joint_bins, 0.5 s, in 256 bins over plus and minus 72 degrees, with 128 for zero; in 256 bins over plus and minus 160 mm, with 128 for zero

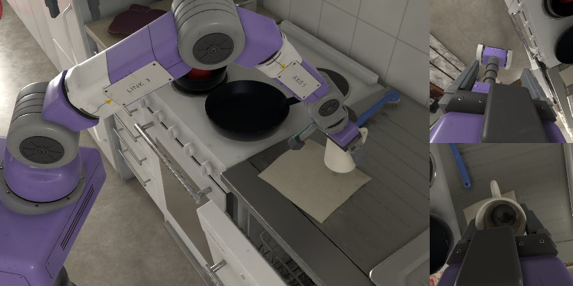R joints 72 33 9 88 -11 12 -13, 304 -707 1009, 33 -37 -87, -73 -68 0, 80. L joints -34 34 1 86 -18 73 43, 427 -45 1226, 0 0 -100, 0 -100 0, 94. Torso joints 355. Camera -465 -574 1723, 71 16 -69, 20 -98 -2

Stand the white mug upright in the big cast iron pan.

108 120 114 140 126 124 140 191 128 128 128 128 128 128 128 255 128
